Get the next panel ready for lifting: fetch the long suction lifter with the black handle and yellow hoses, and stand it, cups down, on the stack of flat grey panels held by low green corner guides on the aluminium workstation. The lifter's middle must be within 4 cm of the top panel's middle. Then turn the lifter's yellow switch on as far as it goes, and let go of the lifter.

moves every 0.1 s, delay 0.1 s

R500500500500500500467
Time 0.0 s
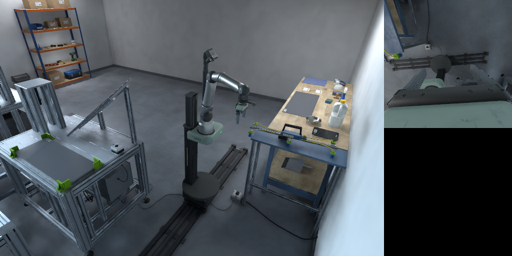C531 R592701619500600500447500415110e543643695

R507501505
R519503512499500499500
R531505520498499498500
R540507525498499497500
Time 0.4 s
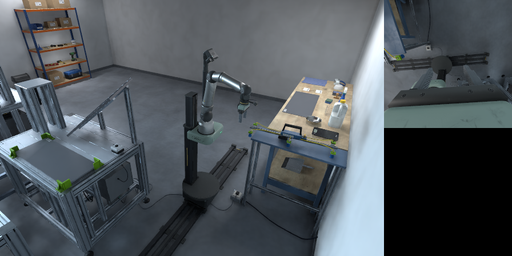C531 R598702622501600499447500415077e543643695

R544508528499499496500
R546509529499499496500
R546508528498499497500
R545508528498499497500
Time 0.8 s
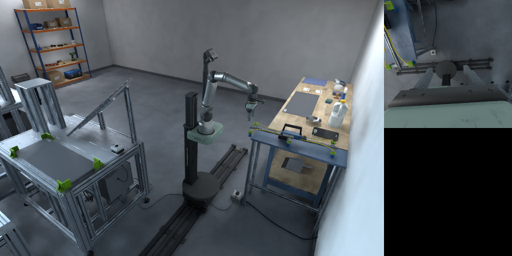C531 R617705635506600497448500415077e545643697

R545509528498499496500
R546509527498499496500
R546509527498499496500
R546510527498499496500
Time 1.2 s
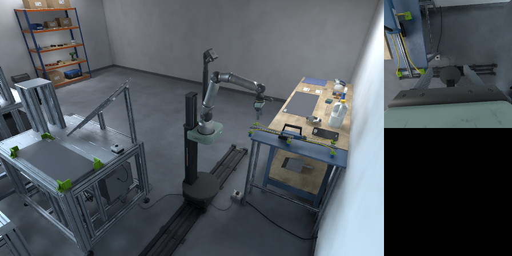C531 R637709647511599494449500414077e551644695

R546510528498499497500
R546511526498499497500
R546511526498499496500
R546510526498499496500
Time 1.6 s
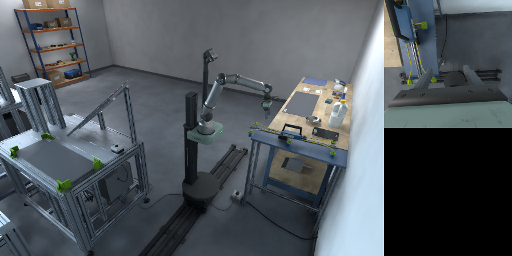C531 R658714659516598491450500413077e561647693

R546511525499499496500
R547513524499499496500
R546514524498499496500
R547514524498499496500
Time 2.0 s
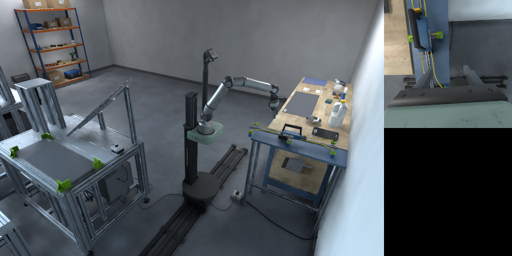C531 R678719671521597489452500413077e575652691

R547515522498499497500
R546518520
R546521518
R546523514
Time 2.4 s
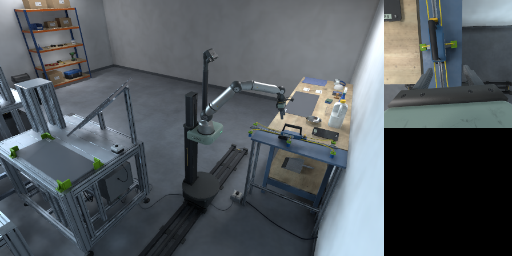C531 R699727681524596487453500412077e592663693

R539523508
R529521502
R517514498
hold
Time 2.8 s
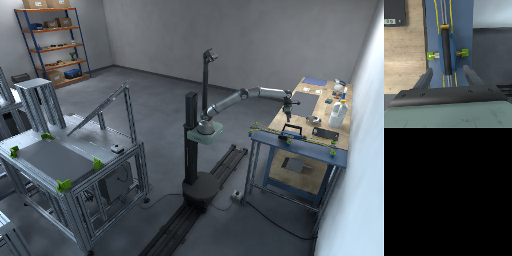C531 R714736684524596487452500412077e609679695

R501501500
hold
R500500500
R505508497
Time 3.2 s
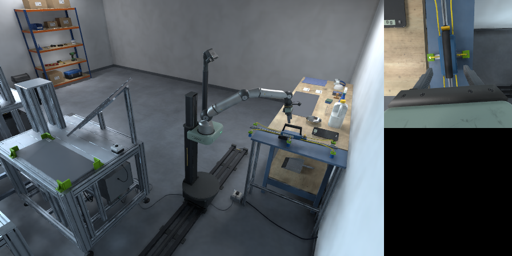C531 R715737684524596487453500412077e611681695

R513521494
R519532492
R519533491
R515527492500499499500
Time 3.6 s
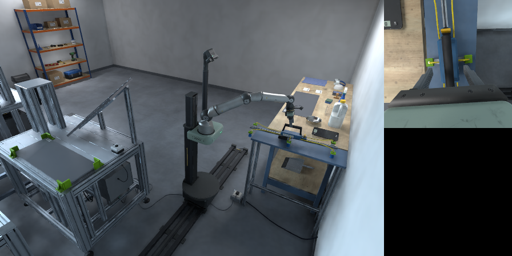C531 R721747681524596487452500412077e616689694

R512520494
R507511497
R503505499
hold
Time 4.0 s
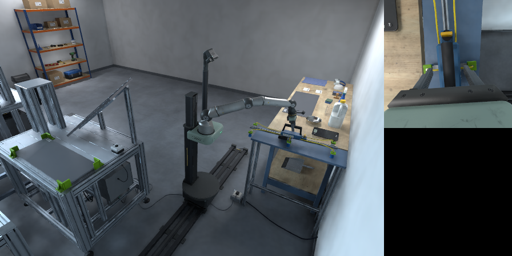C531 R726755679525596487453500412077e621699694

hold
R500500500500500500460
R500500500500500500460
R500500500500500500460
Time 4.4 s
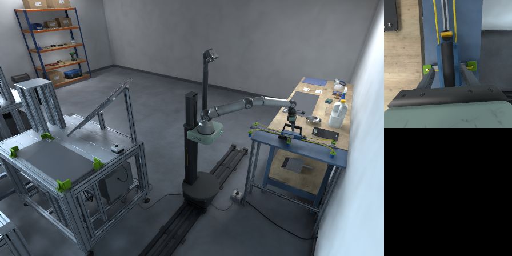C531 R726755679525596487453500412051e621699694

R500500500500500500463
hold
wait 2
R500495502
R499487501
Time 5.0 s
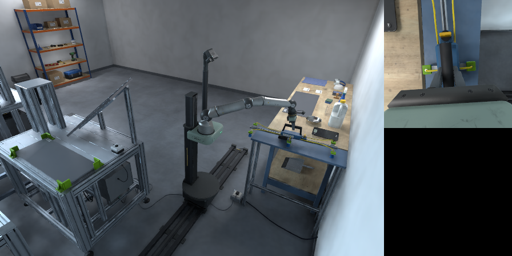C531 R725755678525596487453500412025e621699693

R493475498
R485462492
R475454486
R468456482
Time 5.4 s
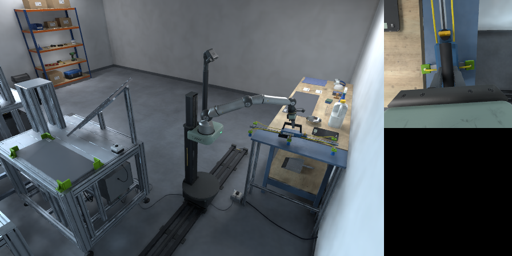C531 R722747677525596488454500411025e618693692

R462460480
R459465479
R458467478e462463488
R457469478
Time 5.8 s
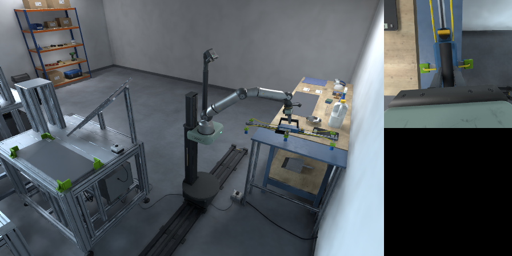C531 R707732668525596487454500411025e603673688

R461473479
R469478483500501500500
R481486490
R492492497
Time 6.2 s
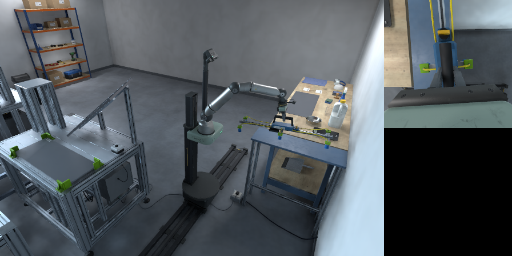C531 R691722659524596487453500412025e588661685

hold
hold
R499495500
hold
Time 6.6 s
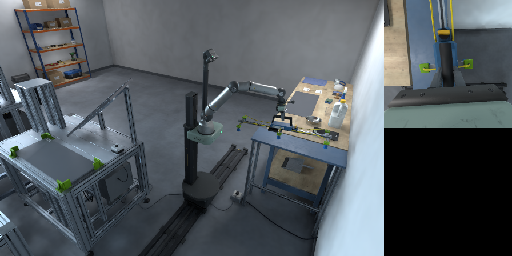C531 R689721658524596487453500412025e586660685

hold
R499495500
hold
R498495500
R498495501
hold
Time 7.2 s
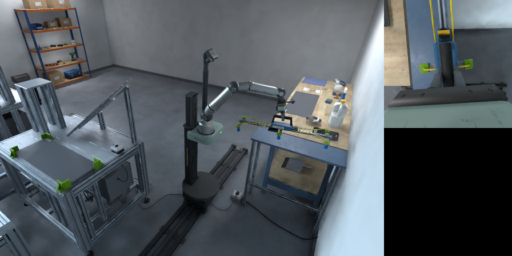C531 R689721657524596487453500412025e586660684

hold
B500500498
B500500494
B500499490
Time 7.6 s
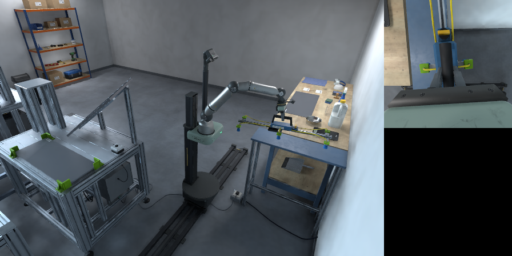C531 R689721657524596487453500412025e586660684

B500498486
B500498482
B500498478
B500497475
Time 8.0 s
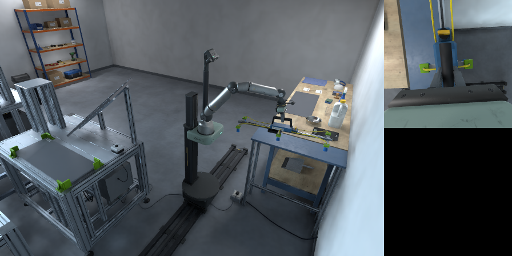C531 R686721650524596486449500414025e584660681

B500496471
B501495467
B501494464
B500492460
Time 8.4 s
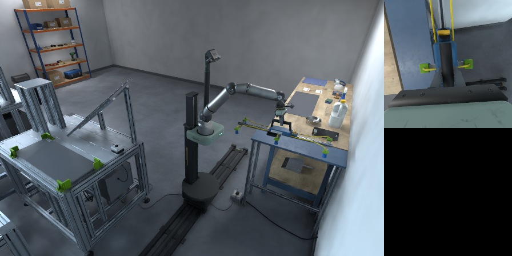C531 R679721634522596484442500419025e580660675

B501491457
B503489453
B503487450
B504485447
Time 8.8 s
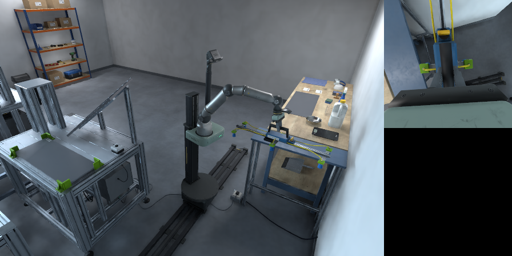C531 R665721611520596481431500427025e573660664

B506483444
B507481441
B509479438
B511476435
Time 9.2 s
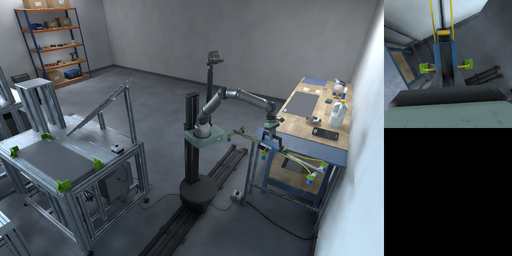C531 R642721581516596478420500440025e560660650

B513474433
B517473431
B520471428
B523469426
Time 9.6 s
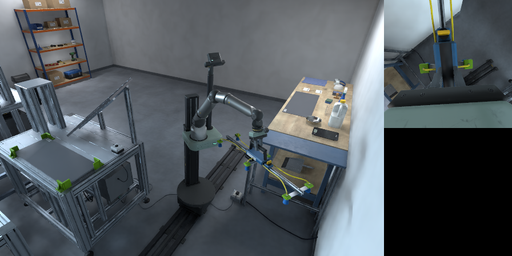C531 R608721548511596475409500458025e542660631

B527468424
B531468423
B535468421
B538468420
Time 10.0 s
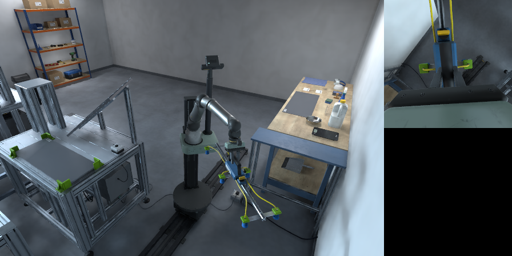C531 R562721514505596473402500480025e518660610

B543469418
B547471417
B550472416
B553475416
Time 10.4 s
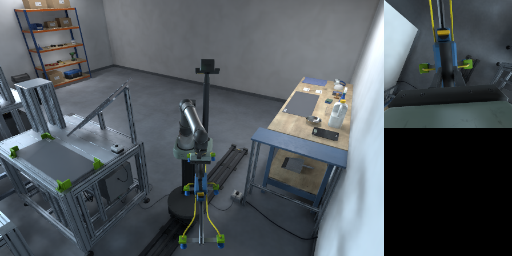C531 R507721484498596472400500506025e488660589

B556479415
B558482415
B559486414
B560490414
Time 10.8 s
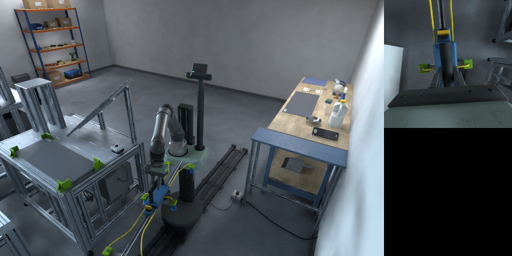C531 R447721463491596474405500532025e457660569

B561494414
B561498414
B559502415
B557506417
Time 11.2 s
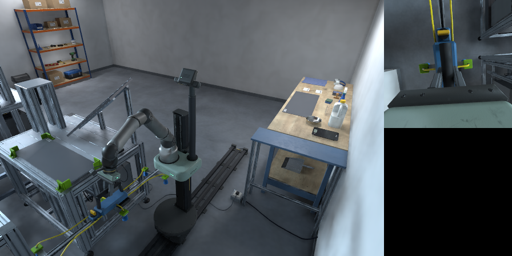C531 R388721453485596477417500556025e426660553

B555509417
B553512418
B549515419
B546517420
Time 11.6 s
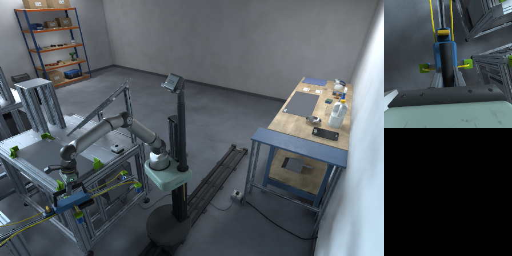C531 R337721455479596482434500575025e399660542

B542519422
B538520424
B534520426
B530521428
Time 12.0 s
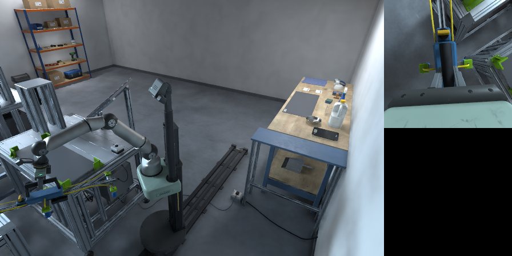C531 R297721468475596488454500589025e378660538

B527521430
B523521432
B520520434
B517518437
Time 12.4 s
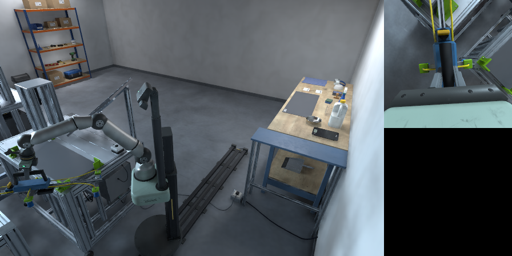C531 R270721488473596493475500597025e364660538

B514517440
R502495500 B512515443
B510514446
B507512449
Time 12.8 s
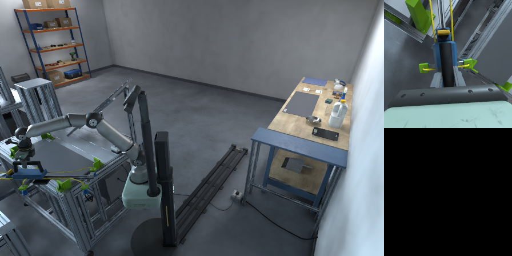C531 R255721510472596498493500600025e356660542

B506511452
B505509456
B504508459
B503507462
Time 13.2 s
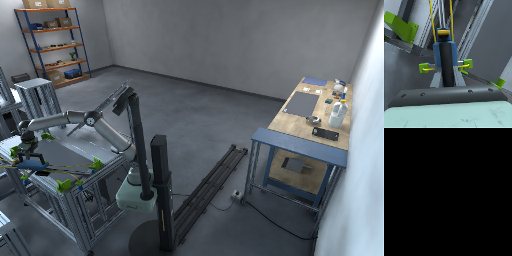C531 R247721531473596503508500600025e353660547

B502506466
B501504470
B501502473
B501501477
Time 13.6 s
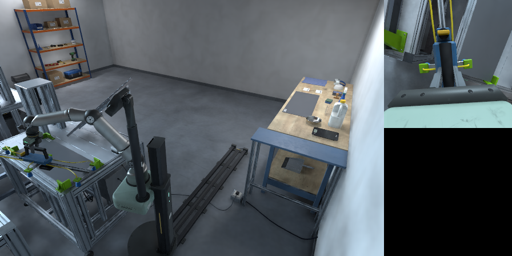C531 R246721547473596505519500598025e352660552

B500500481
B500500485
B500500489
B500500493
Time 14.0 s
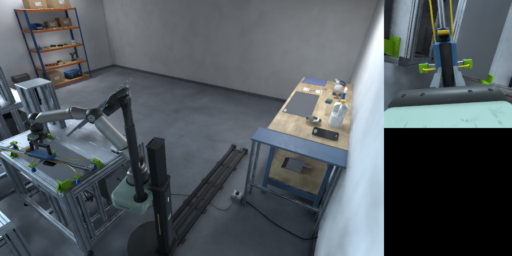C531 R246721558473596507525500597025e352660556

B500500496
hold
hold
hold
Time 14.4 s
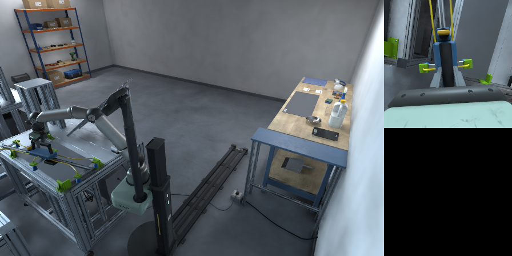C531 R247721560473596507526500596025e353660556

hold
R500495494500497500500
R498496489500493500500
R498497491499488501500
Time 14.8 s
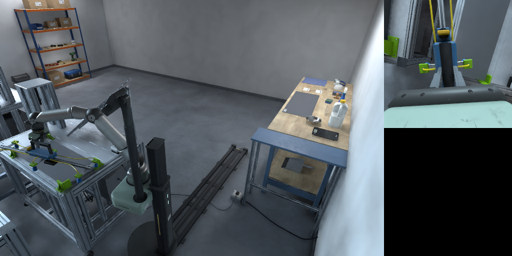C531 R246721559474596507523499597025e352660556

R499497498499484501500
R500496503500479500500
R498497503500476499500
R497498504499474499500
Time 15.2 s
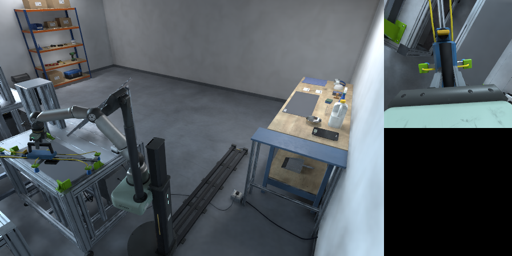C531 R245721557473596499493499600025e352661559

R496499506500472499500
R495499507500470499500
R495498507500470499500
R495498508500470499500
